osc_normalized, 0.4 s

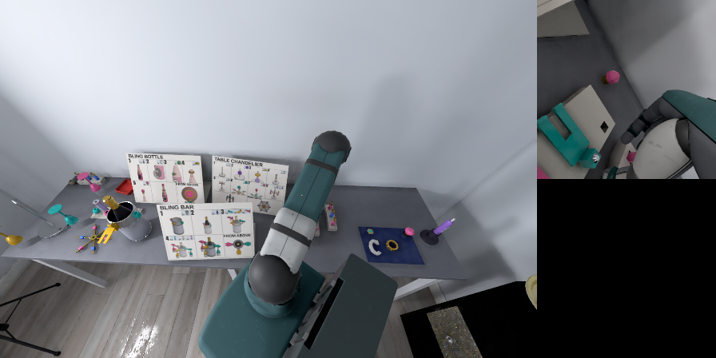R 137 -485 93, -29 -20 -94, 56 -83 0, 20, tips 15 22 124, 15 72 125, 7 43 74. Base. Head -52 49. Camera -12 111 993, 41 -52 -75, -78 -62 0

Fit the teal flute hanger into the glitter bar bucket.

[-0.004, 0.005, -0.018, 0.002, -0.001, -0.005, 0.58, 0.000, 0.000, 0.000, 0.000, 0.000, 0.000, 0.000, 0.000, 0.000, 0.000, 0.000, 0.000, 0.000, 0.000]
